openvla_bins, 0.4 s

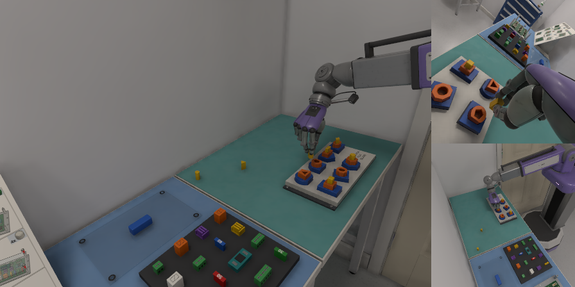R 298 16 851, 6 90 43, -69 35 -63, 6, tips 15 37 121, 23 60 122, 6 57 123, -8 29 65, -17 31 57. Base. Camera 1272, -6 -88 -47

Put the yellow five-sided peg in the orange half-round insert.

141 134 135 128 130 130 0 128 128 128 128 128 128 128 128 128 128 128 128 128 128 128 128 128 128
